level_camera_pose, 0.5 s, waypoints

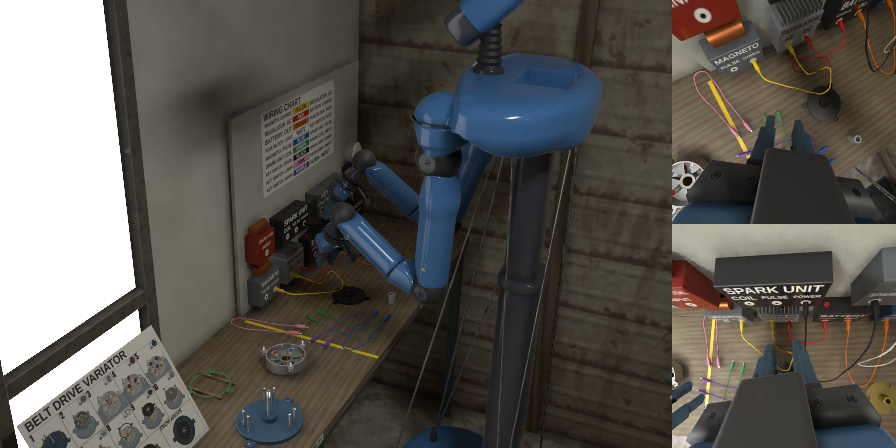R -24 987 2280, -52 84 14, 27 0 96, 26. L -27 1054 2070, -23 86 45, 89 0 45, 26. Base. Camera 1256, 0 41 91, 100 -1 0
R494747820448584514527500596026 L493763768477586545589500545026 B500500500

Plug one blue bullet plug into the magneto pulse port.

L518786767505587550599500489026
